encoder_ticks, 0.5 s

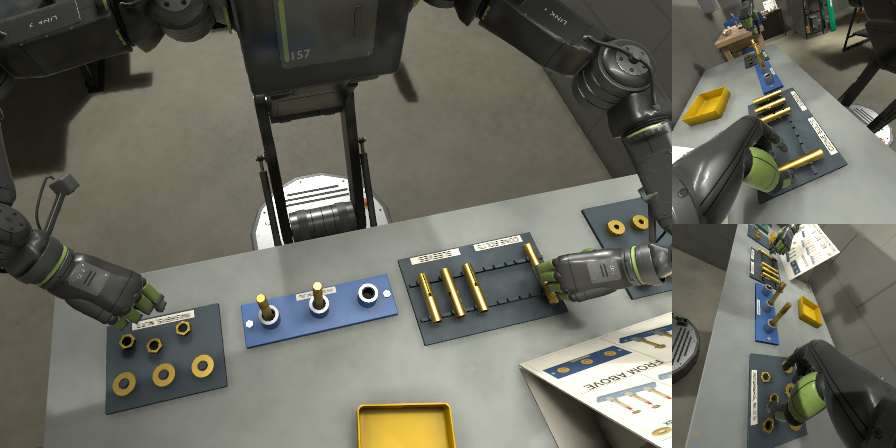R joints 52 84 -55 100 114 -62 -52, 416 -376 124, 0 0 -100, 50 87 0, 34, tips 15 13 124, 15 80 126, 6 43 74, -10 40 66, -21 39 60. L joints 77 42 -89 44 126 -95 -84, 491 323 60, -34 0 -94, 0 100 0, 14, tips 15 -26 125, 15 -67 125, 6 -43 74, -10 -40 66, -22 -39 59. Torso joints 438. Base. Camera 693 -129 786, -46 12 -88, 23 97 1
2638,2999,1421,3189,3345,1337,1455,34,15,13,124,15,80,126,6,43,74,-10,40,66,-21,39,60,2925,2524,1037,2543,3487,963,1093,14,15,-26,125,15,-67,125,6,-43,74,-10,-40,66,-22,-39,59,438,0,0,2048

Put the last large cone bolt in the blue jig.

2638,3000,1421,3189,3345,1338,1455,34,15,13,124,15,81,125,6,43,74,-10,40,66,-21,39,60,2895,2489,1043,2475,3477,965,1049,15,15,-25,125,15,-68,125,6,-43,74,-10,-40,65,-22,-39,59,438,0,0,2048
